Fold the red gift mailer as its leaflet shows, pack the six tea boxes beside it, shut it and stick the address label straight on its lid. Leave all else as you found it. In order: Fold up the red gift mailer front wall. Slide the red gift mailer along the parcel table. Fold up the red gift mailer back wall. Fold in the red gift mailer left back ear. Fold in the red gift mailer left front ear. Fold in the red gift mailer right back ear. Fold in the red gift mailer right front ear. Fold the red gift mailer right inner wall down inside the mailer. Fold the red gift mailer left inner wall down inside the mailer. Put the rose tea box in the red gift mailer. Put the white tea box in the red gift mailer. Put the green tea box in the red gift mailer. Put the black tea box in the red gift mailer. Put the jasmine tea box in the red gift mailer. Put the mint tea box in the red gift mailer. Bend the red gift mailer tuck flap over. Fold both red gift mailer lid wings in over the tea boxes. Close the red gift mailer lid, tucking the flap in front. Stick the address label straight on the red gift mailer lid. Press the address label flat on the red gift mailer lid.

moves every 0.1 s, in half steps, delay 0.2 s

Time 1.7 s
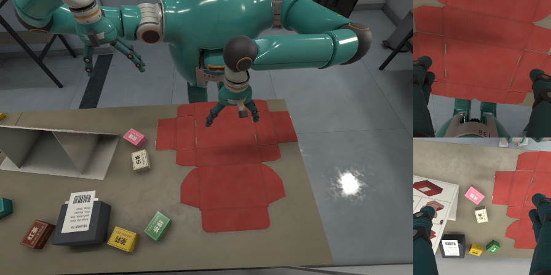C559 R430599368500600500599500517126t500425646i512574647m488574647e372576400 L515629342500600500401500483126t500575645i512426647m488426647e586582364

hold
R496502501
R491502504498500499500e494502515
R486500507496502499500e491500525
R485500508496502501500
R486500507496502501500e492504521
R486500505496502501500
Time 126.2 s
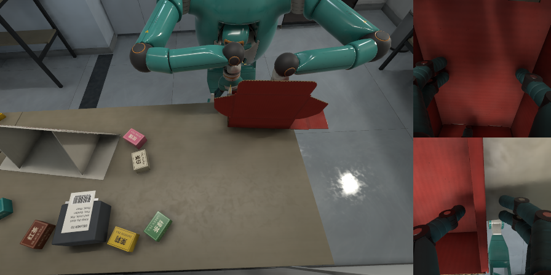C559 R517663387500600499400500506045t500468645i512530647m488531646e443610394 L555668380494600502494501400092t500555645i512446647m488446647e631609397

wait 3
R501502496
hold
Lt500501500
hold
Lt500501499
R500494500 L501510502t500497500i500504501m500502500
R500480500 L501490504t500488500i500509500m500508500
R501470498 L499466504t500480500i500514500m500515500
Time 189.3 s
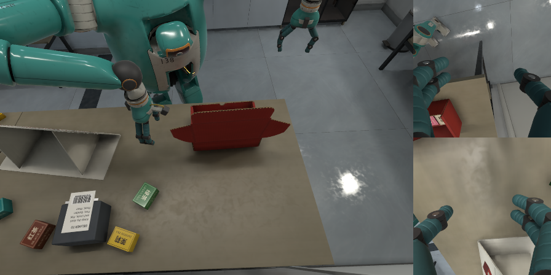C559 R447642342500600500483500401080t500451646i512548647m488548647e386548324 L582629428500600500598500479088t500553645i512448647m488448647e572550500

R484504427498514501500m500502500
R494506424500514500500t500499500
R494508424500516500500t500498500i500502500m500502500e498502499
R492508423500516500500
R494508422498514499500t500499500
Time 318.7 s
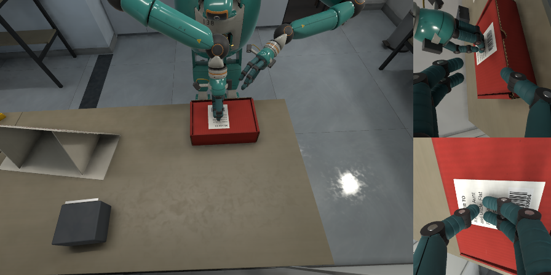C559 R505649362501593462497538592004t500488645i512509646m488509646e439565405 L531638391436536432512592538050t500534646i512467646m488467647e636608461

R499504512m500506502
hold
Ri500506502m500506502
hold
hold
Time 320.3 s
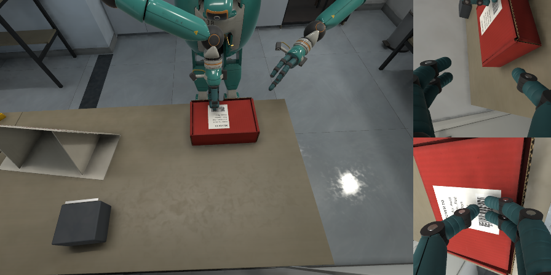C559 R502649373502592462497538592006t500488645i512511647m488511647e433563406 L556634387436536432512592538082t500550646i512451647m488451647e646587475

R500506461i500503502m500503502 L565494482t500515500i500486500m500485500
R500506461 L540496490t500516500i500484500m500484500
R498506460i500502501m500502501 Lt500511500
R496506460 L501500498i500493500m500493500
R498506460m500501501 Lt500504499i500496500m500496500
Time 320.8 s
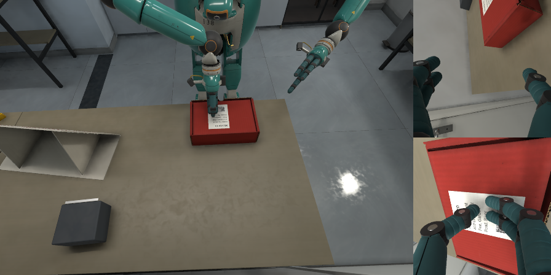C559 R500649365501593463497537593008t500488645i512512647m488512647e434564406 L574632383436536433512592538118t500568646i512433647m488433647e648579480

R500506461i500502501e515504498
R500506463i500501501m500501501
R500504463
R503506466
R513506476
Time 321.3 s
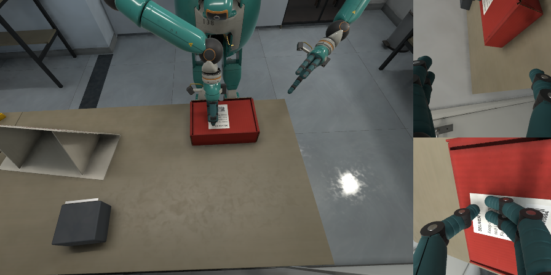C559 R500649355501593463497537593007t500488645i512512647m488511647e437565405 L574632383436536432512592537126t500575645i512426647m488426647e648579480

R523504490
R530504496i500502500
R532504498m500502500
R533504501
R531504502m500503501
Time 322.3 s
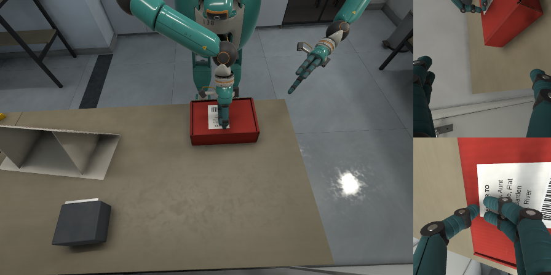C559 R510649353501593462497538593005t500488645i512510646m488510646e446567404 L574632383436536432512592538126t500576645i512426647m488426647e648579480

R498506537i500504502
R500506537i500505502m500505502
R498506537
R498506537i500506502
R498506537m500506502
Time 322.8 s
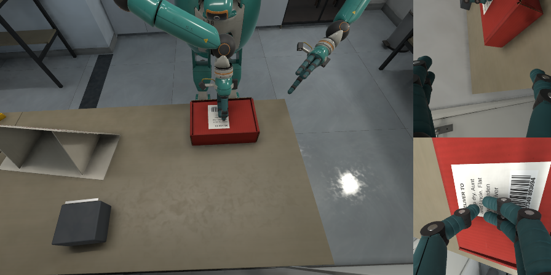C559 R510649363502592462497538592004t500488645i512509646m488509646e444565404 L574632383436536432512592538126t500576645i512426647m488426647e648579480

R498506537i500507502
R499506535
R498504522
Ri500507503m500506503
hold
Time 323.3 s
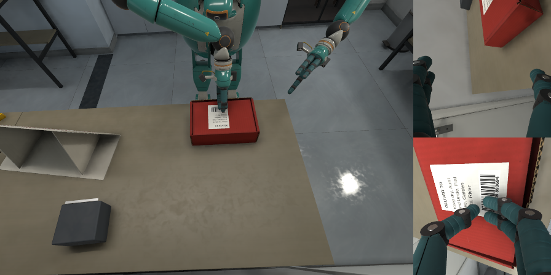C559 R510650372502592462497538592005t500488645i512509646m488510646e442564405 L574632383436536432512592538126t500576645i512426647m488426647e648579480

hold
R499490502t500497500i500510502m500510502
R499472502t500496500i500511502m500511502
R501460498t500493500i500510500m500510500
R496458499t500497500i500500498m500500498
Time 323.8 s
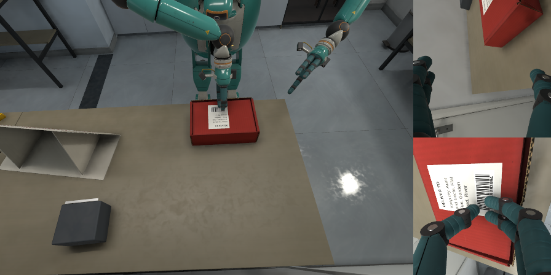C559 R510649374501593462497538593009t500487645i512514648m488514648e442563405 L574632383436536432512592538126t500576645i512426647m488426647e648579480

R476460504499498496500t500490500i500505498m500505498
R454460508500496492500t500496500i500500499m500500499
R443460512501496490500t500489500i500509500m500509500e423468525
R443458512499496489500t500496500i500503500m500503500
R445458510499494489500t500489500i500510500m500510500
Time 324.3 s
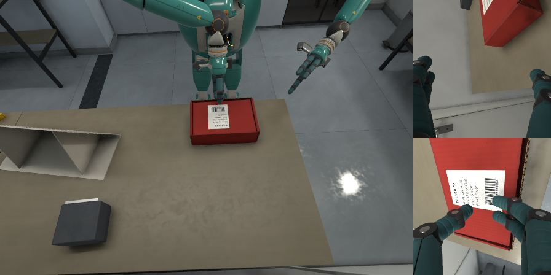C559 R506639374504592462496538592026t500479646i512522647m488522647e433556407 L575632383436536432512592537126t500576645i512426647m488426647e648579480

R445462510501494490500t500497500i500503500m500503500
R438468508501496490500t500490500i500510500m500510500
R429476503499496489500t500497500i500503500m500503500
R425480502499496489500t500490500i500510500m500511500
R427478503499496489500t500497500i500503500m500503500
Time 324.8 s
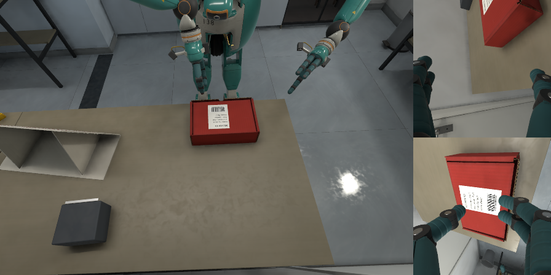C559 R489627377516591462496539592046t500468646i512531647m488531647e411549417 L574632383436536432512592537126t500576645i512426647m488426647e648579480

R429478503501496490500t500490500i500510500m500510500
R433480503500496492500t500484500i500516500m500516500
R458488501500498494500t500476500i500524500m500523500
R485496500t500473499i500527499m500527499
Rt500481500i500522499m500522499
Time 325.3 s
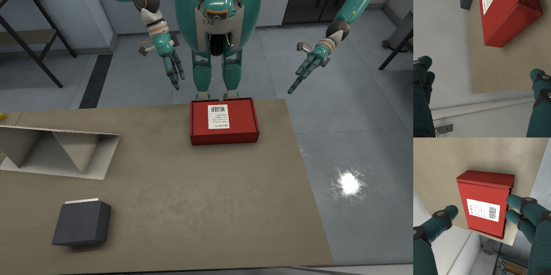C559 R469620378526588461497541591071t500455646i512543647m488543647e390549434 L574632383436536432512592537126t500576645i512426647m488426647e648579480

Ri500514499m500514499
Rt500496500
Rt500495499m500502500
Rt500497499
hold
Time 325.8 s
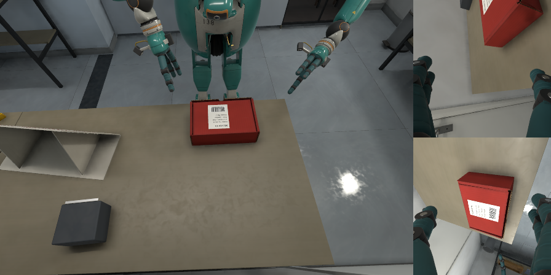C559 R468620378527588461497541591126t500428646i512574646m488573647e388549436 L574632383436536432512592538126t500576645i512426647m488426647e648579480

hold
hold
hold
hold
hold
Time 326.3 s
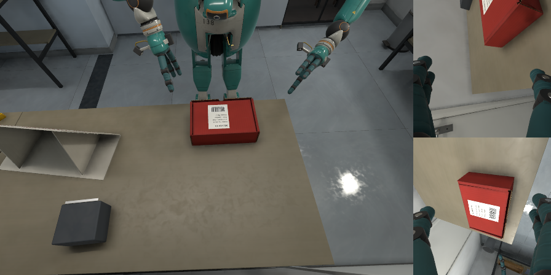C559 R468620378527588461497541591126t500425645i512574647m488574647e388549436 L574632383436536432512592538126t500576645i512426647m488426647e648579480

hold
hold
hold
hold
hold
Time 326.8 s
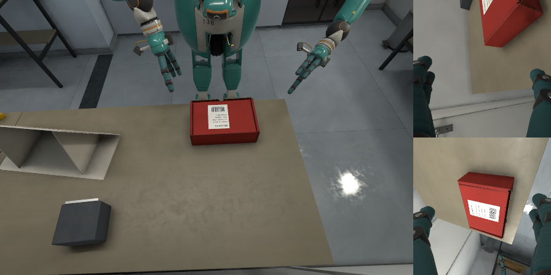C559 R468620378527588461497541591126t500425645i512574647m488574647e388549436 L574632383436536432512592538126t500576645i512426647m488426647e648579480

done
